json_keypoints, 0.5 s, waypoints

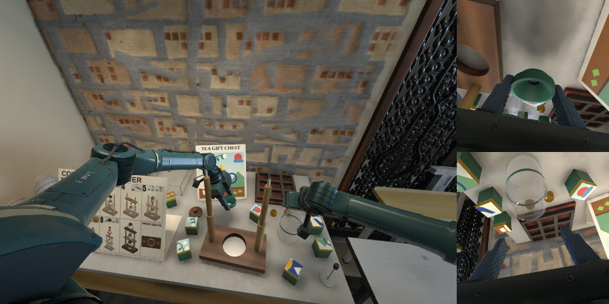R 578 12 190, 55 16 -82, -28 96 0, 79. L 554 266 104, 10 -41 -91, 97 23 0, 58. Base. Head 27 33. Camera 109 41 676, 74 38 -55, 46 -89 0
{"right": {"points": [511.4, -7.9, 287.8, 591.5, -35.9, 189.5, 563.6, 59.3, 189.7]}, "left": {"points": [542.9, 315.1, 213.0, 592.1, 274.9, 104.1, 516.8, 256.7, 104.3]}, "base": [0.0, 0.0, 0.000], "head": [0.473, 0.581]}

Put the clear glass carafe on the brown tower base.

{"right": {"points": [520.8, -3.8, 166.0, 605.0, -46.3, 67.6, 568.6, 77.6, 67.7]}, "left": {"points": [542.9, 315.2, 213.0, 589.5, 274.3, 104.2, 519.5, 257.3, 104.4]}, "base": [0.0, 0.2, 0.000]}
